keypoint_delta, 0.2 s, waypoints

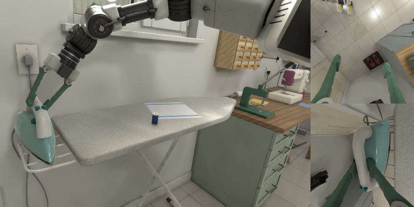R -353 228 598, -46 82 -34, 63 57 54, 28. L -119 73 -154, 0 100 0, -10 0 -100, 124. Camera 1222, 3 31 95, 100 -9 0

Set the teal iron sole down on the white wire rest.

R501497501517516514482484484 L500499500
